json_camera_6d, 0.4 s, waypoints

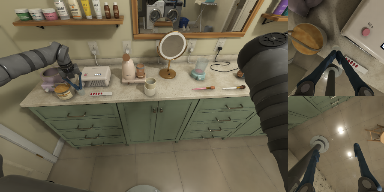R 579 69 296, 0 70 71, 99 12 -12, 124. L -429 -57 761, -5 63 77, 88 -34 34, 0. Camera 568, 0 -70 -71
{"right": {"position": [0.579, 0.069, 0.296], "rotation": [0.166, -0.705, 0.690, 0.986, 0.117, -0.117], "gripper": 0.124}, "left": {"position": [-0.429, -0.057, 0.761], "rotation": [-0.479, -0.693, 0.538, 0.876, -0.345, 0.336], "gripper": 0.000}}

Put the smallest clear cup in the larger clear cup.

{"right": {"position": [0.579, 0.069, 0.296], "rotation": [0.166, -0.705, 0.690, 0.986, 0.117, -0.117], "gripper": 0.124}, "left": {"position": [-0.428, -0.046, 0.776], "rotation": [-0.477, -0.693, 0.540, 0.878, -0.343, 0.335], "gripper": 0.010}}
